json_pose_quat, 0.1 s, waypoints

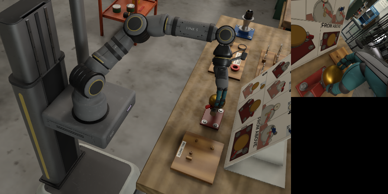R 520 127 105, 0 0 -100, 25 -97 0, 53, tips 13 7 105, 19 73 106, 3 73 106. Base. Camera 561 -701 855, -26 67 -70, 92 40 4
{"arm": {"position": [0.520, 0.127, 0.105], "rotation": [0.002, 0.992, 0.126, 0.000], "gripper": 0.053, "thumb": [0.013, 0.007, 0.105], "index": [0.019, 0.073, 0.106], "middle": [0.003, 0.073, 0.106]}, "base": [0.000, 0.000, 0.000]}

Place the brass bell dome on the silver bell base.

{"arm": {"position": [0.518, 0.127, 0.125], "rotation": [0.000, 0.869, 0.495, 0.000], "gripper": 0.060, "thumb": [0.013, 0.002, 0.105], "index": [0.019, 0.076, 0.106], "middle": [0.003, 0.077, 0.106]}, "base": [0.001, 0.000, 0.000]}
